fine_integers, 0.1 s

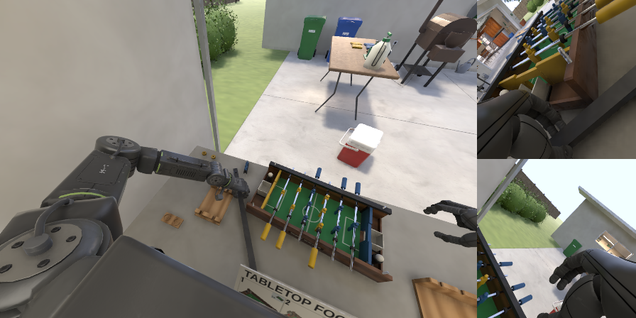R 426 -362 296, 38 14 -91, 86 32 41, 38, tips 12 14 105, 20 64 105, 5 65 105, -8 34 56, -18 33 50. L 458 149 31, 0 0 -100, -50 87 0, 17, tips 13 -24 104, 20 -54 105, 5 -53 105, -8 -34 53, -17 -33 48. Base. Camera 126 28 682, 62 24 -75, 36 -93 0
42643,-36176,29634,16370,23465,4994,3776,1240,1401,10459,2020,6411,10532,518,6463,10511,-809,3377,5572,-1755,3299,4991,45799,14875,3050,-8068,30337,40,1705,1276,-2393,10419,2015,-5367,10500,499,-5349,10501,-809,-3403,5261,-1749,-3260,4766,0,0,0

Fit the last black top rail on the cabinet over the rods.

42633,-36168,29639,16376,23469,4996,3735,1247,1367,10459,2020,6416,10530,495,6398,10503,-811,3383,5519,-1737,3300,5004,48720,16547,4073,-8070,30351,43,252,1471,-4091,9869,1898,-4489,10218,505,-4371,10120,-810,-3406,5093,-1688,-3358,4638,-11,13,-2
